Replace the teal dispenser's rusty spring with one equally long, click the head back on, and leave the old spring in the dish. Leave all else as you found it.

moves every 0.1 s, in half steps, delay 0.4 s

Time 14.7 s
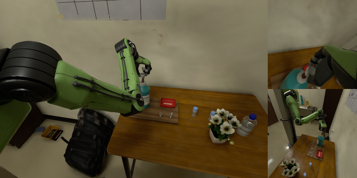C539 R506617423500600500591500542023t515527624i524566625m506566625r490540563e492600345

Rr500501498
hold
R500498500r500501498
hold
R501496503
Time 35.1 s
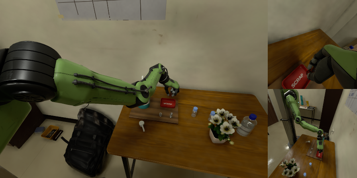C539 R551659420497600503600503508009t515534624i523557625m506559625r490543556e496593350

R501526498503494499500
R500522500503494499500
R500518500502494501500
R500516500502494501500
R497512501
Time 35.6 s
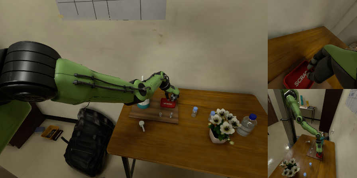C539 R552668419495600506599505512009t516534624i524557626m507559625r490543556e495593352

R497508501500496500500
R497502501500498500500
hold
hold
hold
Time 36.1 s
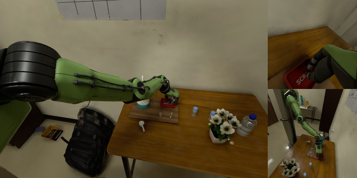C539 R551672419494600506599505516009t516534624i524557626m507559625r490543556e494592354

R501502498500498500500
R503504499t500506498m499497498
Rt500502500i500499500m500499500
R499500502t500499500i500501500m500501500
Rt500498500i500502500m501502500
Rt500497500i500504500m500503500
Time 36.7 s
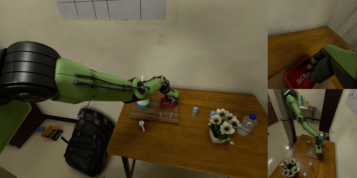C539 R551672419494600506598505517009t516534624i524557626m506559625r490543556e494591355

Rt500496500i500505500m500504500
Rt500494500i500509500m500506500r500498504
Ri499506500r500499505
Ri499504499r500499505
Rr500499505
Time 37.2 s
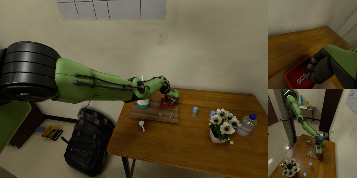C539 R551672419494600506598505517016t515531625i524562626m507563626r490543556e494591355

Rr500499505
Rr500499504
hold
Ri500499500
hold
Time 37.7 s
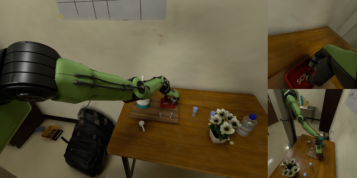C539 R551672419494600506598505517026t515526624i523568625m507568625r490541564e494591355

hold
R500494500500502500500
R502486501499506502500
R502478501499512502500
R502470501499514502500t500498500i500502500m500502500
R499466497498516499500
R499464494498518499500
R499466487498516499500
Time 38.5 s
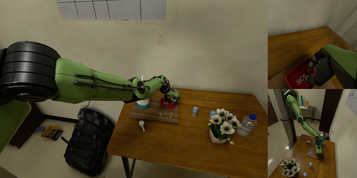C539 R552671419493600506599506514026t515526624i523567625m507568625r490540566e494591355

R500470481498514496500
R498478466494512494500
R499484454493512493500
R496494447492512495500
R493502448493514496500
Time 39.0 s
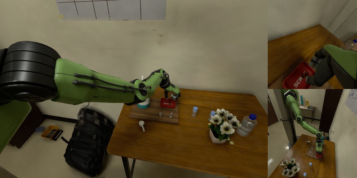C539 R552662418495600506600505500030t515524624i523569625m507569626r490540566e496593349

R489510450495516497500
R488512452495518497500
R487514454497518498500
R489516455498518496500
R490514463499516497500
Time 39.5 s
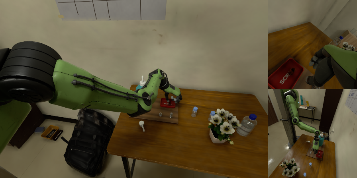C539 R551660405501600501599499488030t515524624i523569625m507569626r490540566e499598338

R495510475499512497500
R499508487
R500514496500502500500
R501522498501500503500
R501530498502498504500
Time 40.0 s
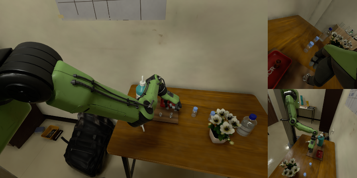C539 R548663394504600498596496472030t515524624i523569625m507569626r490540566e500600332

R501532498502498504500
R498530499502498504500
R500524500
R501518498501500503500
hold
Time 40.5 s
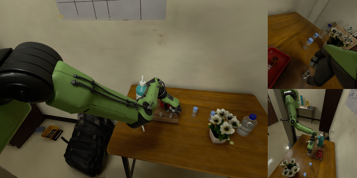C539 R548669393502600499596497472030t515524624i523569625m507569626r490540566e498601332

R499502502
hold
R500500500
Rt500501500i500501500m500499500
R500500500t500506499i500499500m499497499r500500499
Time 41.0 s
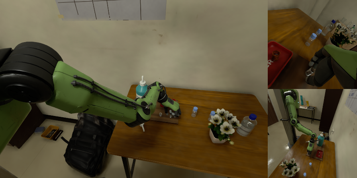C539 R548674393500600500596500472030t515524624i523569625m507569626r490540566e497602334

R501500503500498500500t500504500i500497500m500496500r500499500
Rt500504500i500496500m500495500r500500501
Rt500503500i500496500m500496500r500500501
R500498500t500504500i500496500m500495500
Ri500496500m500495500
Rt500503500i500496500m500495500
Rt500504500i500496500m500495500
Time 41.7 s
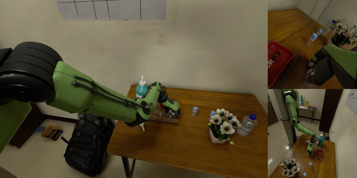C539 R549674393500600500596500473021t515529624i523566625m507565625r490540566e497601334

Rt500499500i500495500m500500499
Ri500495500m500500499
Ri500495500
Ri500495500
Rt500502500i500499500
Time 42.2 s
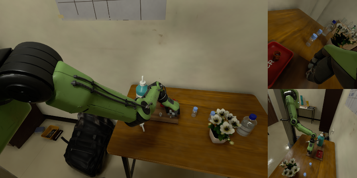C539 R549674393500600500596500473012t515532625i523560625m507559626r490540566e497601334

Rt500507498i499498498m500498499r500500498
Rt500505499i499499499r500500497
Rt500505499i500498499r500500497
Ri500497499m500497499r500500497
Rt500505499r500500497
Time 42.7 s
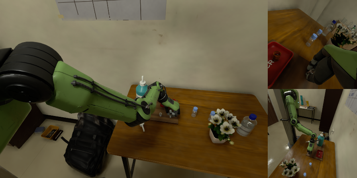C539 R549674393500600500596500473011t515531625i524555626m507560625r490540566e497601334

Rt501506499i499497499
Rr500501498
Rr500501498
hold
hold
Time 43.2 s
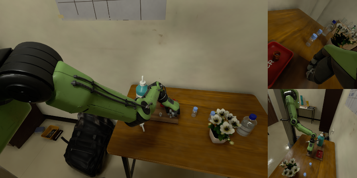C539 R549674393500600500596500473009t515532624i524555625m507559625r490540561e497601334

R500496500
R501490498499500497500
R501482498
R499476497498500496500
R500470500498500496500
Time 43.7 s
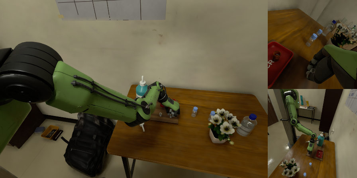C539 R549673393500600500596500473009t515533625i524555625m507559625r490541559e497601334

R500466504498498496500
R495460511499498497500
R490454515499498497500
R486446522499496497500
R486440526498494499500
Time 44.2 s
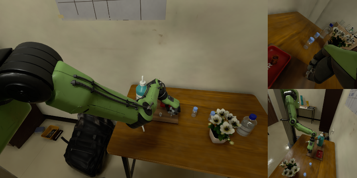C539 R549667393503600499596496473009t515533625i524555625m507559625r490541559e499601332

R484436528498494499500
R482436529498492499500
R477438528497490501500
R472440529499488502500
R467440533499486502500
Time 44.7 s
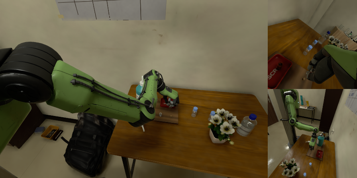C539 R546652399506600498597494477009t515533625i524555625m507559625r490541559e501598333

R462436537501486503500
R457430541500484504500
R454428539500480504500
R451430535501478503500
R449436531502478504500t500506498i500498500m499496499r500501499
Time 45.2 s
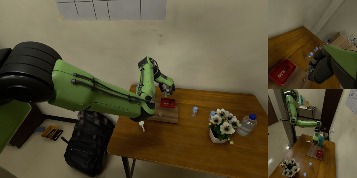C539 R538636407505600498599495488009t515533625i524555625m507559625r490541559e502596337

R453442529501476503500
R458448525501476503500
R460456522502478501500
R457464520502478501500
R451474516501476503500
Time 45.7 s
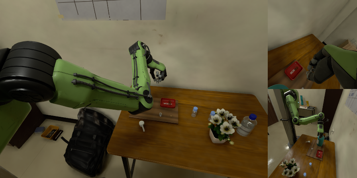C539 R526618416502600499600498508009t515533624i524555626m506559625r490542558e499594344

R451482514501478503500
R457486511501482503500
R466492509499484502500
R475498505499488502500
R481504504500490500500
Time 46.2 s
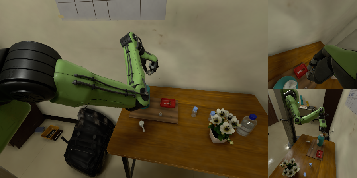C539 R514610421501600500596499528009t515533624i524555626m506559625r490542558e496595347

R485508502500492500500
R487510501500494500500
R491508504502496501500
R495508504502496501500
R498504503500498500500
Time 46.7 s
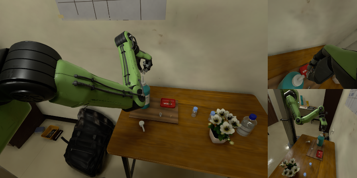C539 R508610422500600500592500539009t515533624i524555626m506559625r490542558e493597348

R500502500
hold
R498500499
hold
hold
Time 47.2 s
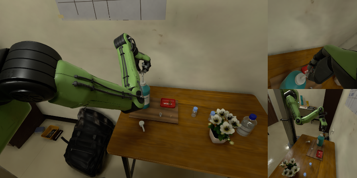C539 R506611423500600500591500541009t515533624i524555626m506559625r490542558e492598347

R500502500
R501506503
R501510503500498500500
R499510502
R500508500
R500508500
R500508500
